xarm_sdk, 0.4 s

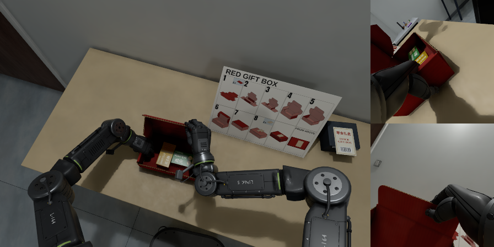R 526 100 277, 65 51 -57, 67 -2 74, 0, tips 14 33 103, 17 44 106, 5 41 104, -10 39 102, -23 40 92. L 473 270 14, 0 0 -100, 10 99 0, 3, tips 12 -32 104, 16 -48 104, 3 -48 104, -11 -48 103, -23 -48 91. Base. Camera 220 43 1027, 38 8 -92, 21 -98 0
right.set_servo_cartesian([525.9, 100.1, 277.1, 127.3, -20.7, 112.8])
right.set_gripper_position(0)
right.move_thumb(14.2, 32.8, 103.3)
right.move_index(16.9, 43.7, 105.8)
right.move_middle(4.6, 41.5, 104.2)
right.move_ring(-9.9, 38.9, 102.4)
right.move_little(-23.2, 39.7, 91.5)
left.set_servo_cartesian([472.7, 270.4, 14.0, 179.9, -0.3, 174.0])
left.set_gripper_position(36)
left.move_thumb(12.1, -31.8, 103.8)
left.move_index(16.0, -47.8, 103.6)
left.move_middle(2.5, -47.8, 103.5)
left.move_ring(-10.9, -47.8, 102.8)
left.move_little(-22.9, -47.8, 91.2)
base.move(0.0, 0.0, 0.0)

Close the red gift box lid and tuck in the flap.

right.set_servo_cartesian([527.8, 100.0, 266.8, 124.2, -19.0, 113.4])
right.move_thumb(15.0, 57.1, 91.6)
right.move_index(16.3, 24.5, 96.8)
right.move_middle(3.6, 35.5, 100.2)
right.move_ring(-9.7, 34.5, 100.2)
right.move_little(-21.2, 38.7, 91.5)
left.set_servo_cartesian([472.9, 270.6, 14.1, 179.9, -0.3, 174.1])
left.set_gripper_position(0)
left.move_thumb(19.2, -61.9, 86.8)
left.move_index(16.9, -28.9, 93.6)
left.move_middle(3.5, -39.9, 99.6)
left.move_ring(-11.5, -49.0, 103.1)
left.move_little(-22.8, -47.6, 91.1)
base.move(0.0, 0.1, 0.0)
